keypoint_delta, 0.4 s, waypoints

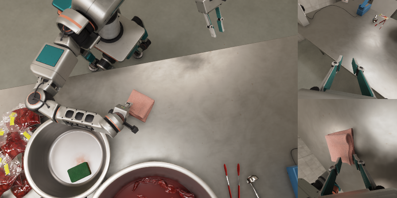R -102 1171 251, 17 89 43, -34 46 -82, 45. L 327 1028 603, 40 74 -54, -80 0 -60, 36. Camera 1219, 0 97 25, 100 0 0

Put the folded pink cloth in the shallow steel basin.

R497478494490522475487506469 L500500500
